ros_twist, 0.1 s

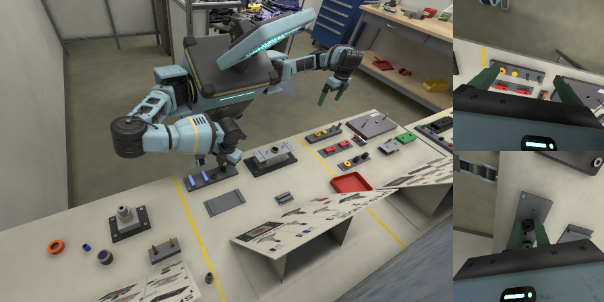R 378 -156 32, 0 -1 -100, 87 49 0, 24. L 300 454 161, 0 -1 -100, -1 100 -1, 110. Base. Camera 844 -456 734, -57 37 -73, 46 88 8

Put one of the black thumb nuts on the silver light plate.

right_twist: {linear: {x: 0.002, y: 0.030, z: 0.120}, angular: {x: 0.00, y: 0.00, z: 0.35}}
right_gripper: {position: 0.000}
left_twist: {linear: {x: 0.000, y: 0.000, z: 0.000}, angular: {x: 0.00, y: 0.00, z: 0.00}}
left_gripper: {position: 0.110}
cmd_vel: {linear: {x: 0.000, y: 0.000}, angular: {z: 0.00}}
